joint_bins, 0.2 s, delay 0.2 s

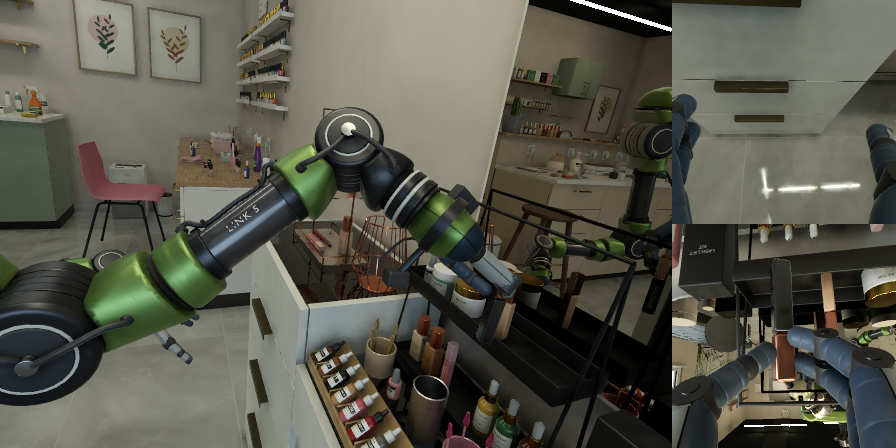R joints -2 46 82 -46 -81 -79, 845 -285 1050, 79 -6 -61, 5 100 -4, 9, tips 0 -14 144, 12 11 145, -12 13 146. L joints 19 -17 105 58 -73 37, 502 226 674, 76 -5 -65, -8 -100 -2, 126, tips 0 75 145, 12 -74 147, -12 -74 147. Torso joints 495. Camera 503 -580 1231, 38 88 -30, 93 -36 11

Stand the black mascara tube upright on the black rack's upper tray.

128 146 85 118 147 155 0 128 128 128 128 128 128 128 128 128 128 128 128 128 128 128 255 128 128 128 128 128 128 128 128 128 128
